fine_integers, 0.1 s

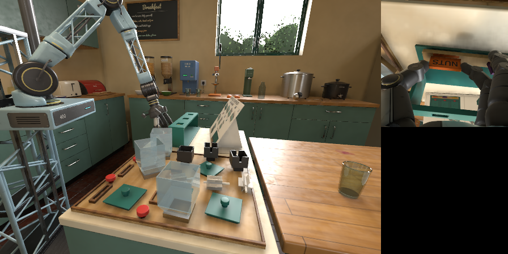R 561 233 60, 30 -15 -94, 28 96 -6, 63, tips 0 -44 175, 30 95 176, 0 43 178, -30 95 176. Base. Camera 651 -780 394, 7 96 -28, 100 -7 1
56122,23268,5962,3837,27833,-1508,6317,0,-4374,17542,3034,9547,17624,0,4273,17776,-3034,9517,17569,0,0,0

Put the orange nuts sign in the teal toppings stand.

56330,23184,5946,3813,27824,-1549,4862,0,-1610,16849,3034,9611,17545,0,-53,16379,-3034,9485,17583,2,-3,-1
